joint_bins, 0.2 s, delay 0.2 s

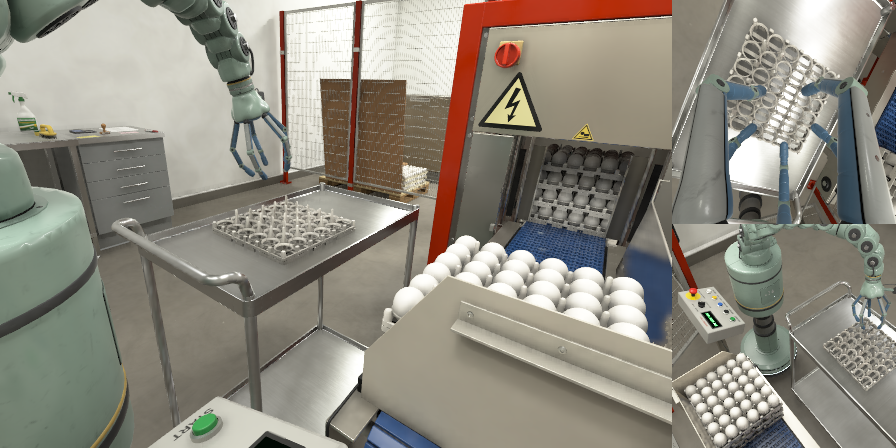R joints 16 18 -28 8 15 23 149, 639 185 246, 31 -10 -95, -45 -89 -6, 90, tips 0 -51 192, 49 -16 192, 30 41 192, -30 41 192, -49 -16 192. Torso joints 230. Camera 7 -509 450, 75 56 -36, 61 -79 3

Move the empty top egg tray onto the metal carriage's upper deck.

done
